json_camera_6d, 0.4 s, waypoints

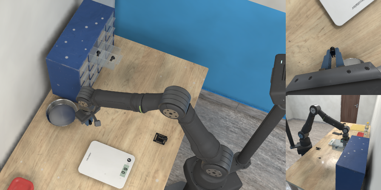R -250 122 1891, -7 52 85, -68 60 -42, 15. Camera 1772, 8 -52 -85
{"arm": {"position": [-0.250, 0.122, 1.891], "rotation": [0.729, 0.611, -0.308, -0.681, 0.599, -0.422], "gripper": 0.015}}

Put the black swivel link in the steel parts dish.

{"arm": {"position": [-0.362, 0.075, 1.912], "rotation": [0.795, 0.547, -0.261, -0.601, 0.657, -0.455], "gripper": 0.000}}
